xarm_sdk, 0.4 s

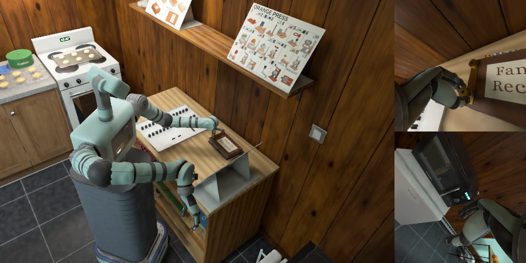R 533 -297 398, -16 -25 -95, 82 -57 1, 55, tips 13 6 105, 18 73 105, 4 74 106. L 387 580 70, 0 0 -100, 18 -98 0, 17, tips 12 -25 104, 20 -54 105, 5 -54 105. Base. Camera 742 -889 1391, -23 72 -65, 94 33 3
right.set_servo_cartesian([532.6, -296.8, 398.3, 179.5, 17.3, 55.2])
right.set_gripper_position(577)
right.move_thumb(12.9, 6.0, 104.5)
right.move_index(17.6, 73.1, 105.5)
right.move_middle(3.8, 73.5, 105.6)
left.set_servo_cartesian([386.9, 580.1, 70.3, 179.7, 0.0, 10.2])
left.set_gripper_position(176)
left.move_thumb(11.5, -24.6, 104.3)
left.move_index(20.0, -54.2, 105.4)
left.move_middle(4.8, -53.6, 105.0)
base.move(0.0, 0.0, 0.0)

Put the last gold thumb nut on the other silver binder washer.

right.set_servo_cartesian([532.7, -296.9, 398.2, 179.5, 17.2, 55.2])
right.set_gripper_position(579)
right.move_thumb(12.9, 5.8, 104.5)
right.move_index(17.6, 73.3, 105.5)
right.move_middle(3.8, 73.7, 105.7)
left.set_servo_cartesian([386.8, 580.3, 64.0, 179.5, 0.0, 10.2])
left.set_gripper_position(0)
left.move_thumb(14.2, -37.3, 100.6)
left.move_index(18.9, -44.6, 102.1)
left.move_middle(4.8, -46.5, 102.4)
